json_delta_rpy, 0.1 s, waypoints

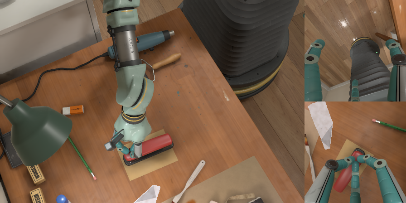R 503 -682 63, 21 -22 -95, -97 4 -23, 4, tips 0 -9 147, 12 7 147, -6 4 146. L 448 -59 270, 0 0 -100, 0 -100 0, 142, tips 0 82 147, 71 -41 147, -71 -41 147. Camera 892 -768 1215, -39 16 -91, 44 89 -3

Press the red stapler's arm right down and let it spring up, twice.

{"right": {"position": {"x": -0.4, "y": -0.2, "z": -9.1}, "grip": 0.00, "thumb": {"thumb_x": 0.0, "thumb_y": 3.7, "thumb_z": -0.1}, "index": {"index_x": -3.5, "index_y": -1.9, "index_z": -0.1}, "middle": {"middle_x": 1.4, "middle_y": -1.0, "middle_z": 0.8}}, "left": {"position": {"x": 0.5, "y": -0.5, "z": 0.0}}}
